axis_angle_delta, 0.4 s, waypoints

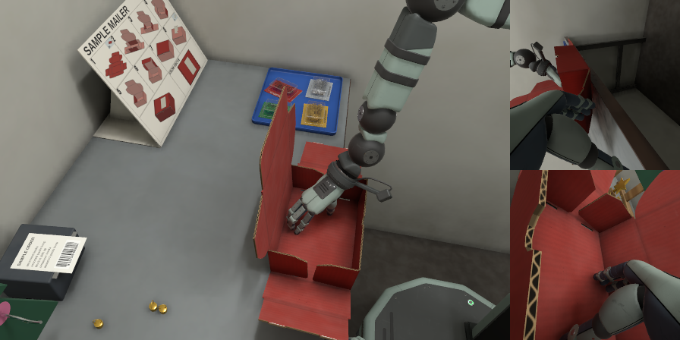R 480 -9 773, 8 -7 -99, 73 68 1, 81, tips 13 -7 104, 18 86 105, 3 89 105, -11 86 102. L 395 311 799, 70 -2 -71, -2 100 -5, 81, tips 13 10 103, 18 -89 104, 3 -89 105, -10 -90 102. Base. Camera 508 538 1504, 13 -67 -73, -98 -21 2

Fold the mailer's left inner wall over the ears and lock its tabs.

right position: -0.1 -0.1 -1.0; rotation: -0.42 0.85 0.33 0.9; gripper: 6.7; thumb: 0.1 0.7 0.2; index: 0.0 -0.1 0.0; middle: 0.0 0.2 0.1; ring: 0.0 0.0 0.0
left position: 0.5 -1.3 2.9; rotation: 0.59 0.41 -0.69 4.4; gripper: 8.0; thumb: 0.0 0.0 0.1; index: 0.0 0.0 0.0; middle: 0.0 0.1 0.0; ring: -0.2 -0.1 0.0
base: 0.0 0.0 0.0
